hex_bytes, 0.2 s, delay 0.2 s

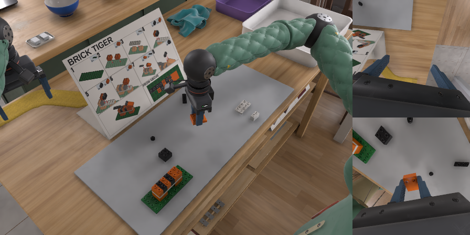R 54 727 663, 0 100 0, -29 0 96, 31. L -402 564 569, 0 100 0, -76 0 -64, 110. Camera 829, -1 74 67, 100 2 0

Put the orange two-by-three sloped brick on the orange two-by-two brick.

97369C7F87FB7F6692D6A800801800800800800000
